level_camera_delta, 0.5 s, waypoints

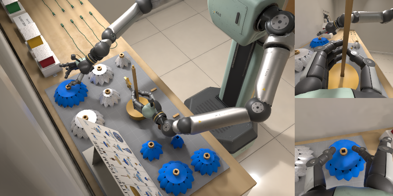R -453 1123 981, -77 50 -39, -45 0 89, 41, tips 0 -31 145, 23 95 135, 0 29 146, -23 98 133. L -97 1079 838, -61 -1 79, 79 0 61, 6, tips 0 14 144, 23 -9 147, 0 -9 146, -23 -9 146. Base. Camera 1236, -4 80 60, 100 5 0

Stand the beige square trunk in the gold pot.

R500500500500500500501t500499500i500504496m500501500r500505495 L501520499500500500494t500479489i500511495m500511495r500512495 B500500500
